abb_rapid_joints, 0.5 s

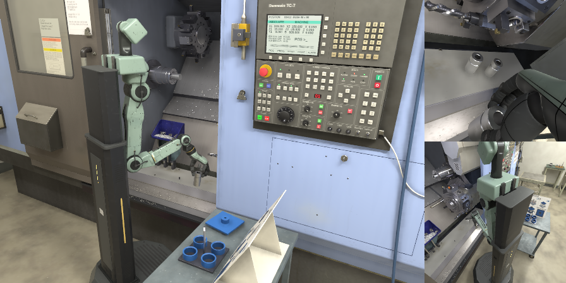R joints 8 -13 122 -12 -82 23, 444 -75 784, -11 6 -99, 84 -53 -13, 38, tips 20 25 149, 32 81 150, 8 84 150, -14 51 68. Torso joints 644. Base. Camera -758 -1524 1688, 63 70 -34, 74 -67 2
MoveAbsJ [8.1,-13.2,121.9,-12.4,-81.7,22.8], vmax, fine, tool0;
g_MoveTo 38.4;
Set_thumb [19.9,25.3,148.5];
Set_index [31.6,81.4,149.8];
Set_middle [8.3,84.2,149.6];
Set_ring [-13.5,51.3,67.6];
Set_torso [643.9];
Set_base [0.0,0.0,0.0];

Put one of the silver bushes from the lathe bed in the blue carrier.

MoveAbsJ [26.0,-15.0,136.1,-7.3,-96.1,7.7], vmax, fine, tool0;
g_MoveTo 23.3;
Set_thumb [22.3,57.5,139.3];
Set_index [29.2,67.0,145.8];
Set_middle [7.7,67.5,143.6];
Set_ring [-13.5,51.4,67.5];
